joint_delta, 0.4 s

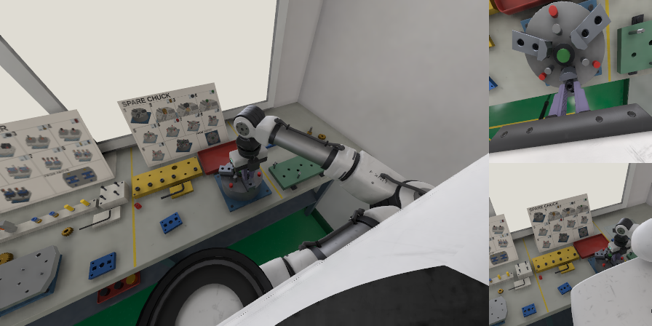R joints 97 94 -80 129 99 -95 33, 549 -197 987, 0 0 -100, 0 -100 0, 15. Torso joints 661. Base. Head -26 49. Camera 240 -34 1450, 60 -29 -75, -44 -90 0

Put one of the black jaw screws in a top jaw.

R500493488503487505500485 B500500500
